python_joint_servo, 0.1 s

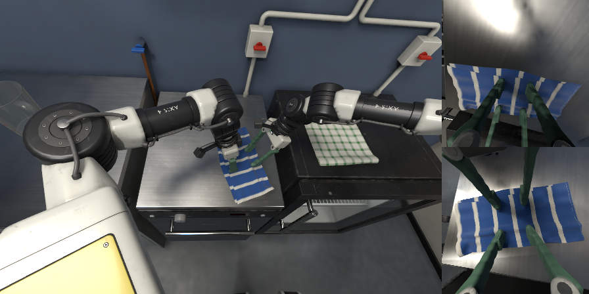R joints 142 -1 -123 71 -36 37 -108, 636 78 861, -11 41 -90, 96 27 0, 50. L joints 136 31 -103 99 -69 9 85, 612 163 860, 6 -20 -98, 96 26 0, 50. Torso joints 313. Camera 258 252 1498, 54 -7 -84, -2 -100 7
right.servo_j([2.472, -0.012, -2.155, 1.243, -0.625, 0.646, -1.880])
right.gripper.move(0.050)
left.servo_j([2.377, 0.533, -1.797, 1.720, -1.212, 0.164, 1.478])
left.gripper.move(0.050)
torso.move(0.313)

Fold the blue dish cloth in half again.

right.servo_j([2.467, -0.014, -2.158, 1.238, -0.624, 0.645, -1.882])
left.servo_j([2.375, 0.533, -1.798, 1.718, -1.211, 0.162, 1.475])
